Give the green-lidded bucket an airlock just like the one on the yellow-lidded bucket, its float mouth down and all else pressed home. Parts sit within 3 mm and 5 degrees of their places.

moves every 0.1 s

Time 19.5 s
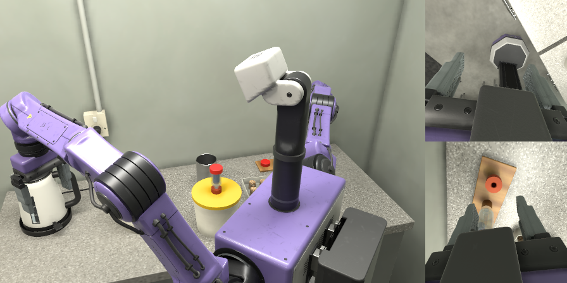C529 R607711623500600500563500423060e588636544 L403638433500600500555500584094e466590379

R501529505
R500531503
R501531501
R500529501
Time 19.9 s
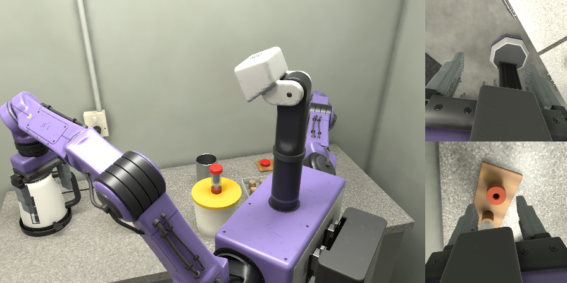C529 R608721624500600499563500423060e587645546 L403638433500600500555500584094e466590379

R501527500
R500522501
R500518500
R499512501
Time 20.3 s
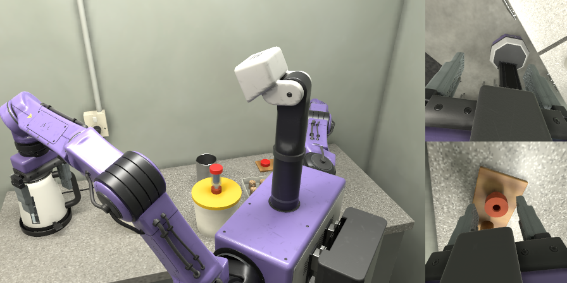C529 R608731624500600500563500423060e587652547 L403638433500600500555500584094e466590379

R500507500
R500503500
hold
hold
hold
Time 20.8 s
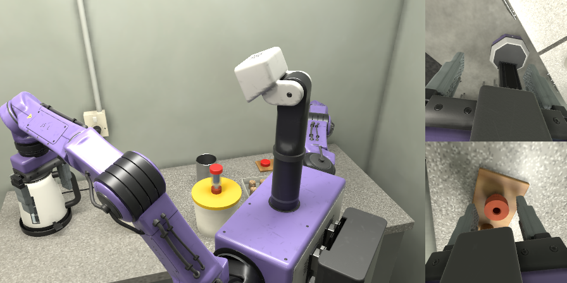C529 R608733625500600500563500423060e587654547 L403638433500600500555500584094e466590379

R500500500500500500460
R500500500500500500460
R500500500500500500460
R500500500500500500466
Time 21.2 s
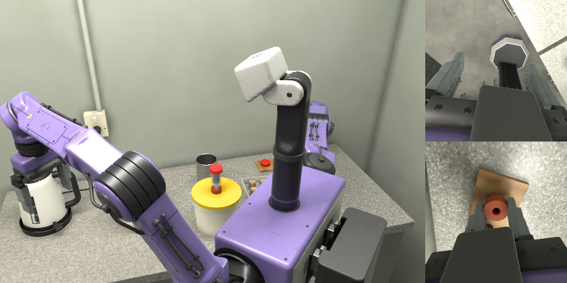C529 R608733625500600500563500423034e587654547 L403638433500600500555500584094e466590379

hold
hold
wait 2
R500496500
R500492500
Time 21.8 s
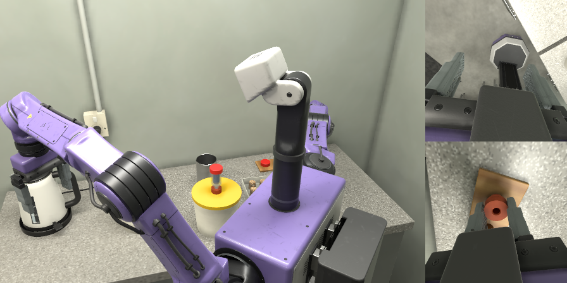C529 R608732625500600500563500423034e587654547 L403638433500600500555500584094e466590379

R499484500
R499477500
R499468500
R500462499
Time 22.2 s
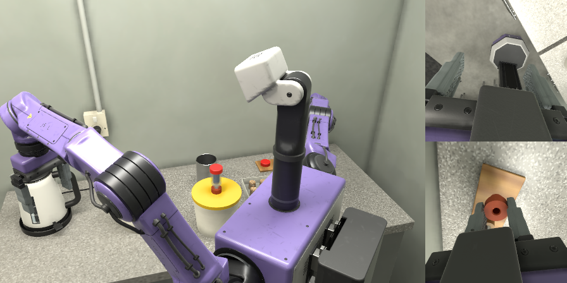C529 R607725625499600500563500423034e587648546 L403638433500600500555500584094e466590379

R501456498
R500452497
R498450497500499500500
R494450498
